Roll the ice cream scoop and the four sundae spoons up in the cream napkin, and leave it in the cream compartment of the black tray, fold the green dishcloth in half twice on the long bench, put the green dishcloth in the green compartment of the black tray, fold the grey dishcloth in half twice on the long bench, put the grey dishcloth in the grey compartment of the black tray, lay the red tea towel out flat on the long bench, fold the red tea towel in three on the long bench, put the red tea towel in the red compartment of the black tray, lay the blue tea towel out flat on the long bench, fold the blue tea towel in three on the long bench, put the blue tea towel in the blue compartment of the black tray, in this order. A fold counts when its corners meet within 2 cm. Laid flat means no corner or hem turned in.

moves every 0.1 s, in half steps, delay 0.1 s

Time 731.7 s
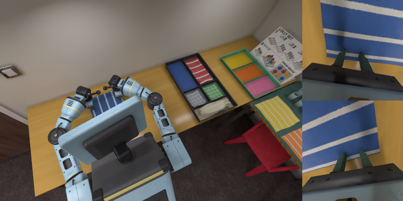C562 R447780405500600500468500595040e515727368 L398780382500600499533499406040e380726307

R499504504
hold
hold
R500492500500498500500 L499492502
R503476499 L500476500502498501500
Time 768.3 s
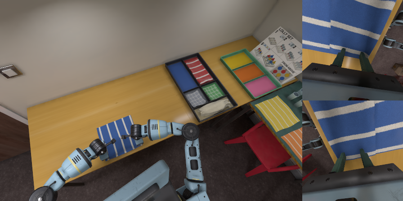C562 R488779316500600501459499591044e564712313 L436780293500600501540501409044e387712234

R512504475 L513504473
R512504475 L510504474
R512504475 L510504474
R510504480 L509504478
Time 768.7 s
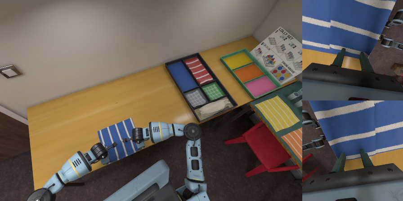C562 R490779311500600501459499591044e566711313 L438780288500600501541501409044e386711232

R508504486 L508504484
R504504491
L501504496
hold
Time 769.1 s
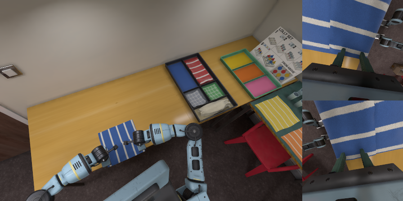C562 R492779308500600501460499591044e567711313 L440780284500600501540501409044e385711231

hold
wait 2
R502494501502500501504 L501494498502498501504
R502484501506498502509 L500484496505498504509
R503474493512498507500 L504476491512500507500
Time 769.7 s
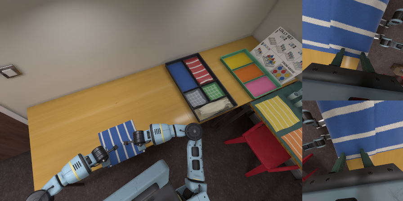C562 R492778308499600502459498591052e568711313 L440779284499600501541502409053e385710231

R507472483518500509500 L507474483518500509500
R512480475522500511500 L513482473522500509500
R516494470524500509500 L515494467524500509500
R515508472524500509500 L512506468524500511500
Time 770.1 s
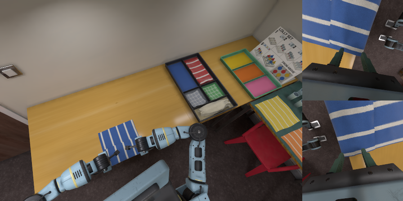C562 R494774304492598516459483590053e571707312 L442774280493598516540517410053e384706228

R511516476524500509500 L508516475524500511500e501488496
R505528487524500511500e491500501 L503530486524500511500e506504507
R499536497522500511504 L498538499522500511504e502514511
R492530510524500511500 L495532513524500511500
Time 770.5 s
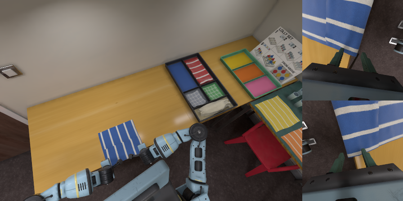C562 R496778300485593533462463585053e572705311 L443779275484593533538537415053e384705227

R488518521525500512500 L491520524525500512500
R489508524524500511500 L491508524524500509500
R493504519517500507496 L493502519517500507496
R496496511509500504500 L496496509509500504500
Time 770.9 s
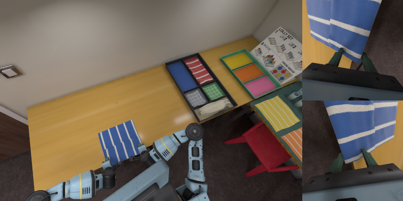C562 R494782304478585549465447577057e569709312 L441783280478585549535553423056e385709230

R499490504504500501496 L499490502504500501496
R502484501 L501482498
R503480499500500500495 L503478499500500500495
R501478496 L503476499
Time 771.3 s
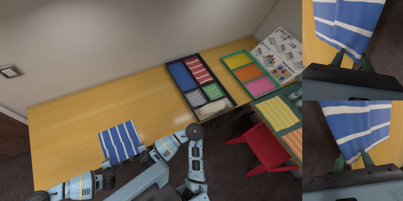C562 R493779304477583551466444575044e569708312 L441780280477583551534556425044e385708230

R501478496e502480494 L501478496
R501482498 L501482498
R500488500 L500488500
R500496500
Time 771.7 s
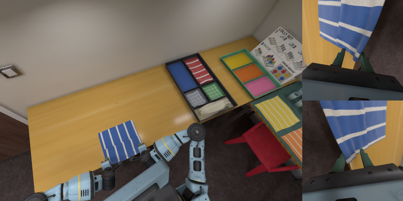C562 R494775304477583551466444576044e570705311 L441776280477583551534556425044e385705228

R500498500500500500503 L500498500500500500503
L500500500
R500500500500500500495 L500500500500500500496
hold
